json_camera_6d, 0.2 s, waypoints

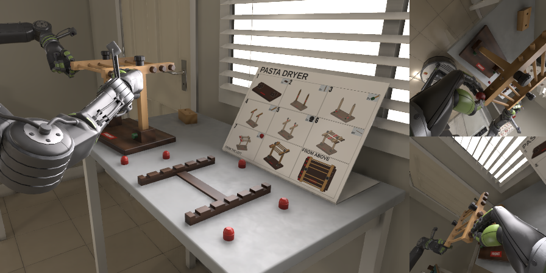R -253 -174 957, -67 -24 71, 75 -21 63, 0, tips 15 44 123, 24 50 125, 5 48 124, -10 43 56, -22 42 51. L -460 -252 1177, 63 27 -72, -12 -89 -44, 13, tips 16 -33 124, 24 -61 125, 5 -61 125, -10 -43 56, -22 -42 51. Base. Camera 401, 0 -95 -33
{"right": {"position": [-0.253, -0.174, 0.957], "rotation": [0.000, -0.948, -0.319, 0.746, -0.212, 0.631], "gripper": 0.000, "thumb": [0.015, 0.044, 0.123], "index": [0.024, 0.050, 0.125], "middle": [0.005, 0.048, 0.124], "ring": [-0.010, 0.043, 0.056], "little": [-0.022, 0.042, 0.051]}, "left": {"position": [-0.460, -0.252, 1.177], "rotation": [0.765, -0.364, 0.531, -0.118, -0.890, -0.440], "gripper": 0.013, "thumb": [0.016, -0.033, 0.124], "index": [0.024, -0.061, 0.125], "middle": [0.005, -0.061, 0.125], "ring": [-0.010, -0.043, 0.056], "little": [-0.022, -0.042, 0.051]}, "base": [0.000, 0.000, 0.000]}

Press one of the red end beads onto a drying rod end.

{"right": {"position": [-0.255, -0.176, 0.961], "rotation": [0.001, -0.948, -0.319, 0.747, -0.212, 0.630], "gripper": 0.000, "thumb": [0.017, 0.061, 0.116], "index": [0.021, 0.041, 0.121], "middle": [0.005, 0.041, 0.120], "ring": [-0.010, 0.043, 0.055], "little": [-0.021, 0.041, 0.051]}, "left": {"position": [-0.460, -0.252, 1.177], "rotation": [0.765, -0.365, 0.531, -0.119, -0.890, -0.440], "gripper": 0.000, "thumb": [0.016, -0.044, 0.120], "index": [0.023, -0.055, 0.123], "middle": [0.005, -0.056, 0.123], "ring": [-0.010, -0.043, 0.056], "little": [-0.021, -0.041, 0.051]}, "base": [0.000, 0.000, 0.000]}
